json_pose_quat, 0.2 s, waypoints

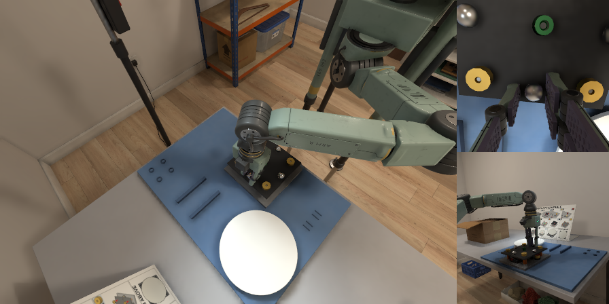R 670 -33 82, 0 0 -100, -9 100 0, 28. Base. Camera 894 138 666, -34 -40 -85, -71 70 -4
{"arm": {"position": [0.670, -0.033, 0.082], "rotation": [0.002, 0.046, -0.999, 0.000], "gripper": 0.028}, "base": [0.000, 0.000, 0.000]}

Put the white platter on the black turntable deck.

{"arm": {"position": [0.671, -0.030, 0.102], "rotation": [-0.006, 0.064, -0.998, 0.005]}}
